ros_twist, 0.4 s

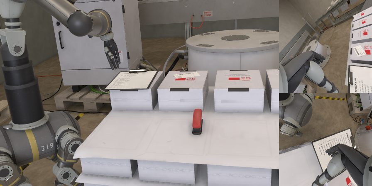R 408 -262 845, -8 -64 -76, 35 70 -63, 81, tips 13 -10 103, 18 89 104, 3 90 105, -11 90 102, -24 88 86. L 590 -95 1122, 0 0 -100, -100 0 0, 81, tips 13 10 103, 18 -89 104, 3 -89 105, -11 -90 102, -24 -88 86. Camera -294 -1655 1222, 48 81 -33, 84 -54 -9

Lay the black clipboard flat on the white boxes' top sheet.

right_twist: {linear: {x: 0.005, y: 0.131, z: 0.007}, angular: {x: -0.10, y: 0.29, z: 0.68}}
right_gripper: {position: 0.081}
right_thumb: {thumb_x: 0.000, thumb_y: 0.000, thumb_z: 0.000}
right_index: {index_x: 0.000, index_y: 0.000, index_z: 0.000}
right_middle: {middle_x: 0.000, middle_y: 0.000, middle_z: 0.000}
right_ring: {ring_x: 0.000, ring_y: 0.000, ring_z: 0.000}
right_little: {little_x: 0.000, little_y: 0.000, little_z: 0.000}
left_twist: {linear: {x: 0.000, y: 0.000, z: 0.000}, angular: {x: 0.00, y: 0.00, z: 0.00}}
left_gripper: {position: 0.081}
left_thumb: {thumb_x: 0.000, thumb_y: 0.000, thumb_z: 0.000}
left_index: {index_x: 0.000, index_y: 0.000, index_z: 0.000}
left_middle: {middle_x: 0.000, middle_y: 0.000, middle_z: 0.000}
left_ring: {ring_x: 0.000, ring_y: 0.000, ring_z: 0.000}
left_little: {little_x: 0.000, little_y: 0.000, little_z: 0.000}
